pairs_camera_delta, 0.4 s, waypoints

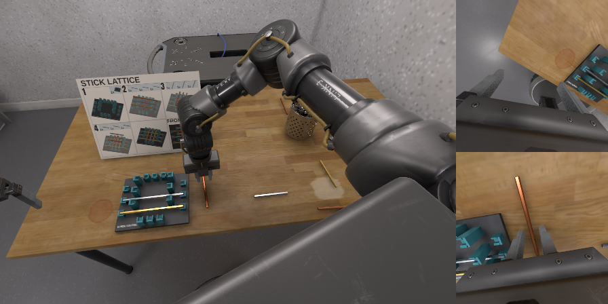R -84 90 734, 0 62 79, 98 -15 12, 30. L -530 149 499, 0 62 79, 90 -35 27, 110. Base. Head -26 52. Camera 660, 0 -61 -79

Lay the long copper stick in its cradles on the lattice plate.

R: position x=-4 y=+11 z=+13 rotation rx=+0.1 ry=+0.4 rz=+0.4 | L: position x=+0 y=+0 z=+0 | base forward=+0 left=+0 turn_left=+0.0
